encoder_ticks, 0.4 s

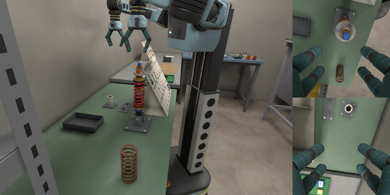R joints 116 70 -106 122 -78 92 -109, 396 -265 399, 0 0 -100, 94 -33 0, 50, tips 19 -33 131, 19 33 131, -19 33 131, -19 -33 131. L joints 92 42 -76 124 -80 102 -114, 356 104 416, 0 0 -100, -95 31 0, 56, tips 19 36 131, 19 -36 131, -19 -36 131, -19 36 131. Torso joints 807. Base. Camera 550 828 511, -29 -87 -40, -95 31 3
3364,2842,845,3437,1157,3100,803,50,19,-33,131,19,33,131,-19,33,131,-19,-33,131,3094,2522,1185,3462,1135,3204,750,56,19,36,131,19,-36,131,-19,-36,131,-19,36,131,807,0,0,2048

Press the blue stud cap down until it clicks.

3366,2841,847,3436,1159,3102,803,50,19,-33,131,19,33,131,-19,33,131,-19,-33,131,3103,2640,1204,3406,1140,3238,580,60,19,38,131,19,-38,131,-19,-38,131,-19,38,131,806,0,0,2048
